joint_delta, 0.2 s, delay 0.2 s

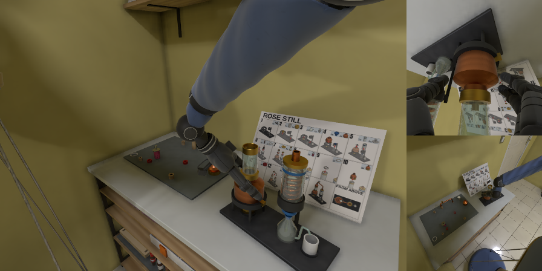R joints 56 62 -98 116 -54 -71 83, 611 -468 133, 49 -42 -76, 65 76 0, 110, tips 0 -67 176, 15 66 178, -15 66 178. Torso joints 940. Base. Camera 102 -747 535, 68 62 -38, 65 -75 -5

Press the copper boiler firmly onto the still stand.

R502501477492566501451501t500500500i500500500m500500500
